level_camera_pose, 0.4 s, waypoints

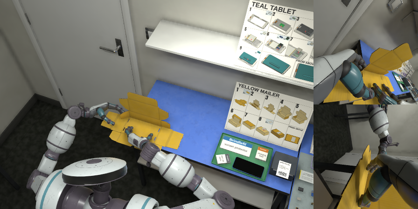R -196 1670 1079, 21 55 81, -95 -7 30, 104, tips 16 -3 153, 27 121 155, 6 120 155. L -337 1622 1170, 84 26 -49, -45 -20 -87, 86, tips 21 -5 153, 30 -111 155, 6 -111 155. Base. Camera 2487, -5 79 61, 100 6 0
R451917520521555581405493530104t500500500i500500500m500500500 L416906542584526451455480413086t500500500i500500500m500500500 B500500500

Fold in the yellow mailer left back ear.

R451919520522556580405494531104t505499500i503499500 L418905538583526451455480413085i500502500m500501500
